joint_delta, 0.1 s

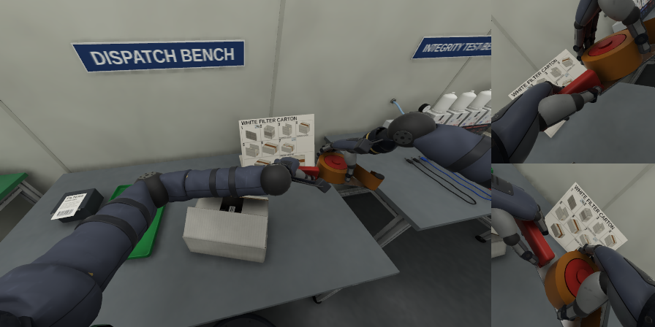R joints 94 61 -87 105 83 -60 17, 565 -233 1043, 0 0 -100, 86 51 0, 96, tips 11 -6 123, 22 112 119, 6 111 124, -12 109 120, -28 105 102. L joints 69 13 -78 107 20 -80 78, 543 -104 994, 27 -22 -94, -92 21 -32, 0, tips 80 -57 100, 21 -55 101, 5 -51 104, -13 -62 112, -40 -69 104. Torso joints 694. Base. Head 7 41. Camera 134 9 1414, 75 9 -66, 12 -99 0

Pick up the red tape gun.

R502503501502501497504490t502518502i496490503m500485502r503487503l500500500 L498493502492498480513500t456491503i500514467m501512465r503524447l518532450 B500500500
